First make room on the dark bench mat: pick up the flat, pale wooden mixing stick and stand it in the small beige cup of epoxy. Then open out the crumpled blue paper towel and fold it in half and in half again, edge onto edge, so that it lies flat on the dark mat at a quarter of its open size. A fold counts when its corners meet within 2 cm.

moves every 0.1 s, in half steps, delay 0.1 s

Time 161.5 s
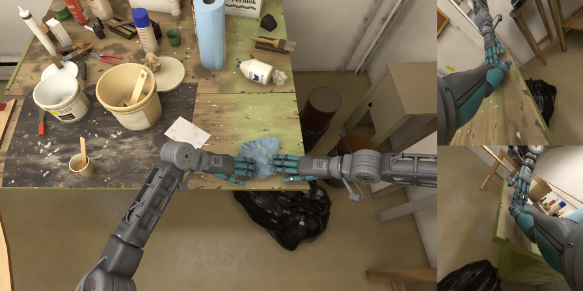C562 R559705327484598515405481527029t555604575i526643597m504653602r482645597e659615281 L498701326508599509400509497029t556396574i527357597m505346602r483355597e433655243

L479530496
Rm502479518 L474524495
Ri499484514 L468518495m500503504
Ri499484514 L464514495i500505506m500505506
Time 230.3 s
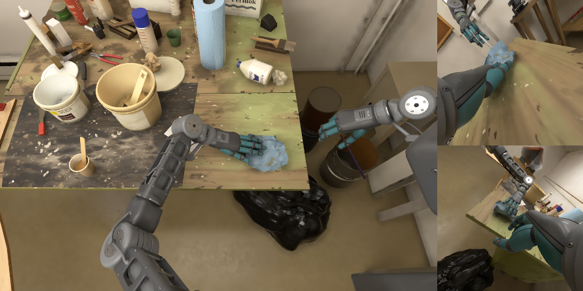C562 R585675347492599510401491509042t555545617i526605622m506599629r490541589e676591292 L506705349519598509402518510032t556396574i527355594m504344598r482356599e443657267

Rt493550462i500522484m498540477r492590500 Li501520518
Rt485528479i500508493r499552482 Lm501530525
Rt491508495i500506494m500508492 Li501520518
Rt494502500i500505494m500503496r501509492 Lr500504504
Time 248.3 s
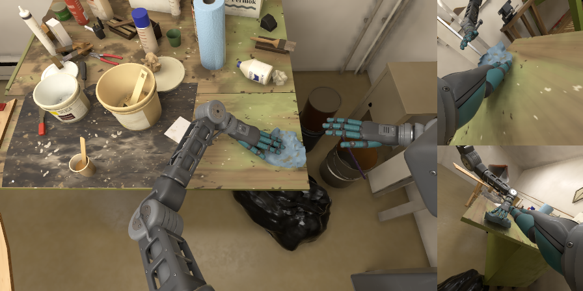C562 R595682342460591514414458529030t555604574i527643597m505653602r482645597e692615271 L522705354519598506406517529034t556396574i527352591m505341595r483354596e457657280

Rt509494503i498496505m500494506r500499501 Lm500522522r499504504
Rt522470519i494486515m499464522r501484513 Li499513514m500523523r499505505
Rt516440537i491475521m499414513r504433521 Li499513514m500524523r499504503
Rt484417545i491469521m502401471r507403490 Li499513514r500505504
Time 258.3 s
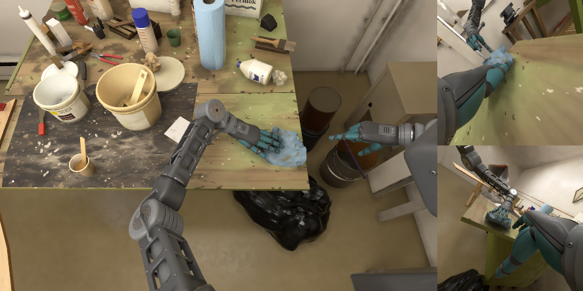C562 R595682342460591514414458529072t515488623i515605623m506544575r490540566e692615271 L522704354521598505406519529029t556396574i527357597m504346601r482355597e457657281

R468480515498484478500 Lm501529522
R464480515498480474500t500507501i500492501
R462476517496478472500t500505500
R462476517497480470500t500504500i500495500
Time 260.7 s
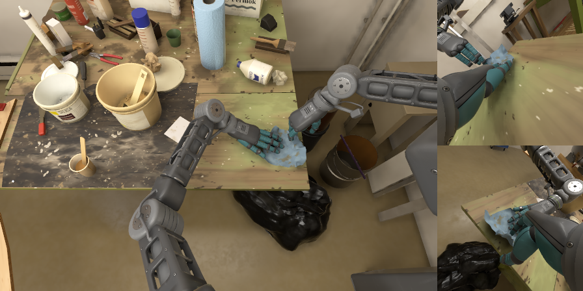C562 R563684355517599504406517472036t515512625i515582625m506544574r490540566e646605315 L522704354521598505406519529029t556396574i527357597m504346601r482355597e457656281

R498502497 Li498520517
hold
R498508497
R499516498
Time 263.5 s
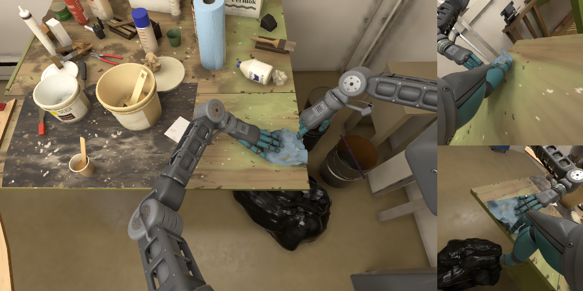C562 R576692362515599504406516471030t515512625i516571624m506544574r490540566e652611313 L522704355521598505406519528029t556396574i526357597m504346601r482355597e457656281

R512510503i499500501 Li500520517
R506506501i499515503
Ri499517503
hold
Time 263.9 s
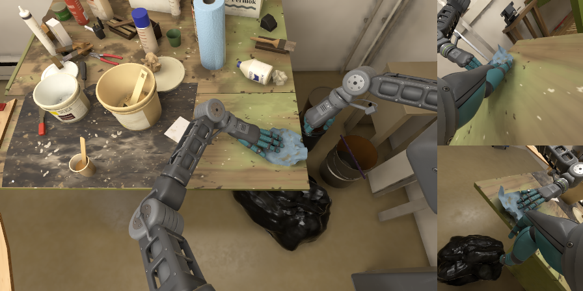C562 R579694363516599505406517471032t515512625i515574625m506544574r490540566e652612313 L522704355521598505406519528029t556396574i527357597m504346602r482355597e457656281

Ri500505500 Li500519517
hold
hold
Li500519516
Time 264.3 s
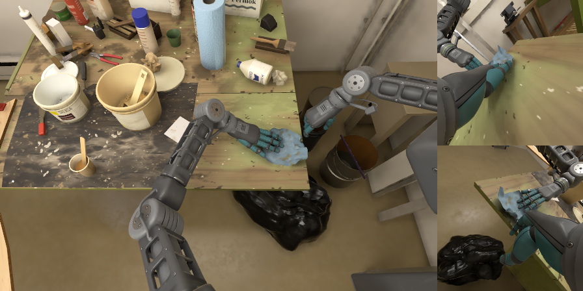C562 R578694363516599505406517471036t515512625i515582626m506544574r490540566e652612313 L522704355521598505406519528029t556396574i527357597m504346602r482355597e457656281

Li500518516
hold
L485542491i501518515
R502500496 L488538491i501517515
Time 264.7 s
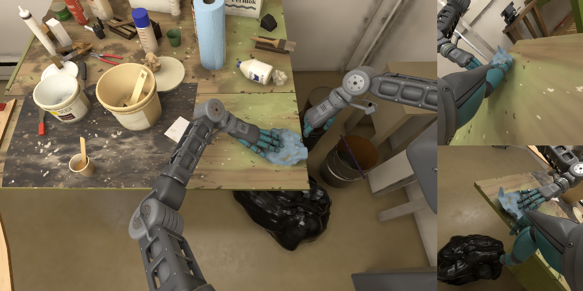C562 R578694363516599505406517471036t515512625i515582626m506544574r490540566e652612313 L522704355521598505406519528029t556396574i527357597m504346602r482355597e457656281

R504500495 L491532489
R506498495 L496522488i500518515
R508496494 L500514487
R512494493 L503506488i501515512m503527520
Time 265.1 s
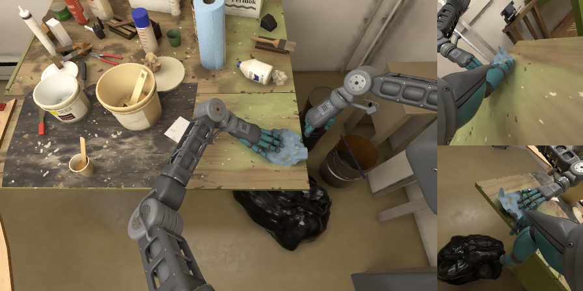C562 R579693363516599505406517471036t515512625i515582626m506544574r490540566e653612312 L523703354520598505405518527026t556396574i526360601m504350605r482355597e457656281

R512494493 L504502489i501512509m503523517
R512494493 L505498491i501508506m503520514
R509494493e509488495 L505492491i501503502m503515511
R511494491 L504484492i501500500m503512509
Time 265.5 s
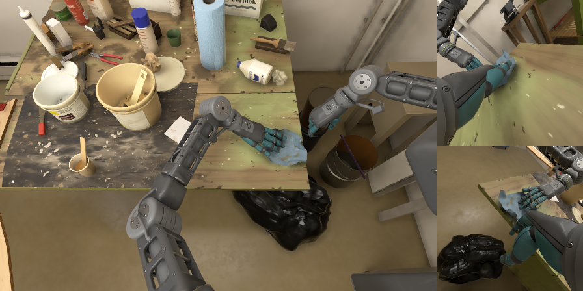C562 R582691362516599505406517471036t515512625i515582626m506544574r490540566e656610311 L525699353515599505405513527016t556396574i527371609m504359614r482355597e456655281

R513494490500502503500 L501476494i500493495m503510507
R517496486499506506500 L498468497i500489491m502505503
R518494484498510507500 L496458495501498504500i499490491m500498499
R521492481497510510500 L492448493501492502500i500493493m498485489
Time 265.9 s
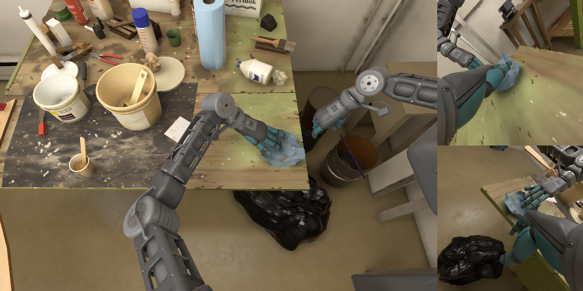C562 R585690360514599504405515474036t515512625i515582626m506544574r490540566e659610309 L525694352511599506404509527016t556396575i527362602m507368620r482355597e455653282

R518492481497510510500 L487446487501484502500i500496496m497484487
R520494480497510510500 L481450479500478500500m498487488
R518494478497510510500 L479460470500474500500m499492492
R520492480499510511500 L475472468500470500500m500495494
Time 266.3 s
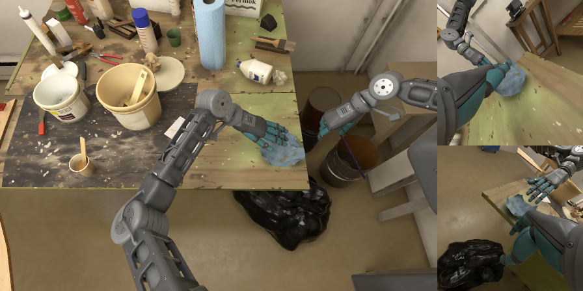C562 R588689356508600502402508480036t515512625i515582626m506544574r490540566e666610304 L522683349510599508402508516027t556396574i527356597m505351606r482355597e449651279

R520492480499510511500 L476484463500466500500e445496449
R521494481499512508500 L475490458499464498500e444494445
R520494480497512510500 L474492457499462498500
R520494480497510510500e529494472 L475490458500462500500
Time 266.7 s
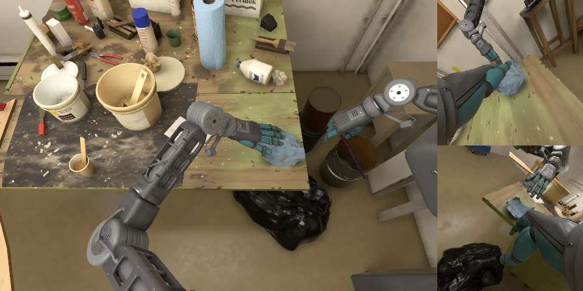C562 R592687352501600501401501488036t515512625i515582626m506544574r490540566e673611298 L517680342507599509401508492029t556396574i527356597m505347602r482355597e439650269

R520494480497510510500e526496472 L475492458500464500500
R519492482499510508500 L475490458500466500500
R516492482499510508500 L475490461500466500500
R513496485499508508500 L481494469500472500500
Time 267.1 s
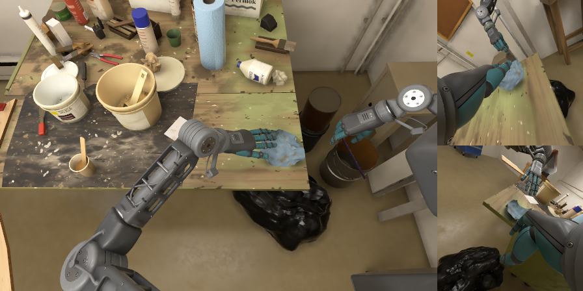C562 R595685348494600500400494495036t515512625i515582626m506544574r490540566e679610292 L512678333505599511406508468029t556396574i527356597m505347602r482355597e429647258

R511498489 L488496479499480498500
R508498497500502503500 L494498489
hold
hold
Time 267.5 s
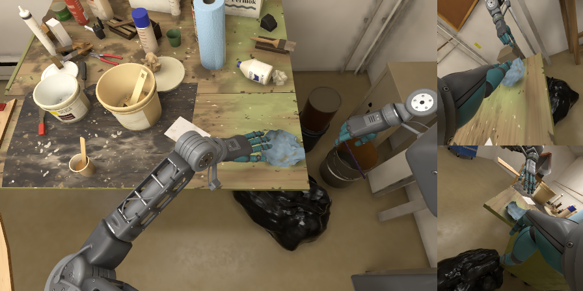C562 R597685346491600500400491498036t515512625i515582626m506544574r490540566e682611288 L509677329504599511410508456029t556396574i527356597m505347602r482355597e425644251

hold
hold
hold
hold
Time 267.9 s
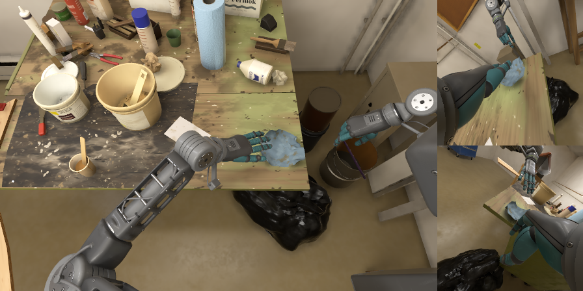C562 R597685346491600500400491498036t515512625i515582626m506544574r490540566e683611288 L509677329504599511410508457029t556396574i527356597m505347602r482355597e425644251

R501500502 L498500501
hold
hold
hold
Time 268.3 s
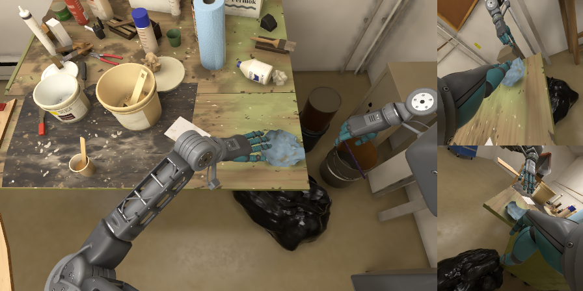C562 R597685346491600500400491498036t515512625i515582626m506544574r490540566e682611288 L509677330504599511410508457029t556396574i527356597m505347602r482355597e425644251

R498502501498500501500i500499500 L516500498498494504500
R497502502500500503500t500501500i500500499 L535502493495488509500
R497502502499498506500i500499500 L560506489491480515500
R498502501501498507500i500499500 L575506485486476518500
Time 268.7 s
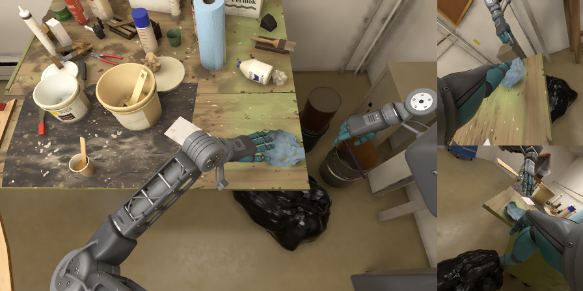C562 R596685346489599500401489498035t515513625i515582625m506544574r490540566e682611288 L515678328497600507413501450029t556396574i527356597m505347602r482355597e429647256

R497502500499498508500 L582506482486472521500
R496500501499498508500t500501500 L578506483486472521500
R494502502499498508500 L563516486489478516500
R494502502501498507500i500499500 L543526490493484511500
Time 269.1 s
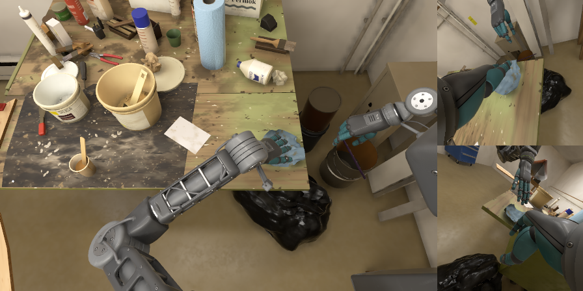C562 R596685347484599499401484496034t515513625i515581626m506544574r490540566e682613288 L529679324484599496425485436029t556396574i527356597m505347602r482355597e442653270

R494504499499498508500 L521538491498492507500
R494504499499496508500 L507546492500496503500
R496502501499496508500 L499546496500498500500
R494502502501498507500i500499500 L499542498
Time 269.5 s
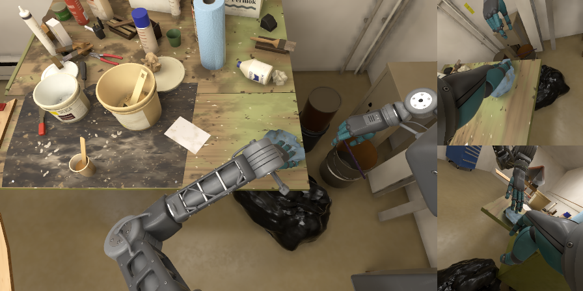C562 R595686347479598498402479495033t515513625i515580626m506544574r490540566e682614288 L532686323481598494428482433029t556396574i527356597m505347602r482355597e445656271

R496502501499498508500 L499534498
R496502501499498508500 L498530497
R496502501499498508500t500501500 L494528495
R494502499501498507500i500499500 L492526493
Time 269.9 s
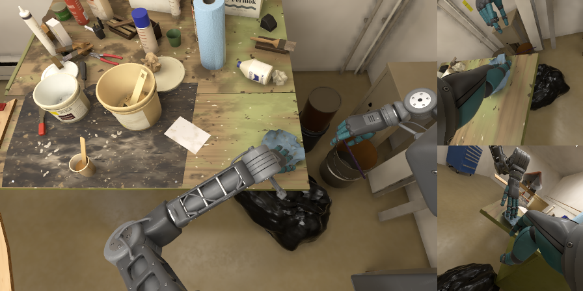C562 R593686347473596497404473493033t515514625i515579626m506544574r490540566e682616288 L531694322481598494428482433029t556396574i527356597m505347602r482355597e444658267

R496502501501498507500i499500500 L492520493
R496502501499498508500t500501500i500499500 L494516495
R496502501499498508500 L496512498497502502500m500502504
R496504501499498508500i500498500 L496508501497506502500m500504506
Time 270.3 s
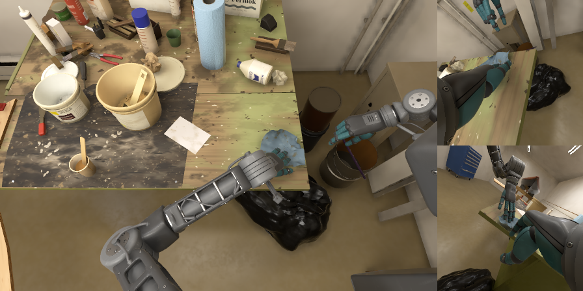C562 R592686347468595497406468492032t515514625i515579626m506544574r490540566e681618288 L530696322482598496428484432031t556396574i527356597m504343597r482355597e443659265

R496502501498498507500i499500500 L492506509497518502500i500501500
R496502501499496508500t500501500i499500500 L487506515495528504500
R496502501501496507500i500501500 L484506522495534504500m501506507
R496504501501498507500i501500500 L486506524495538504500m502507508
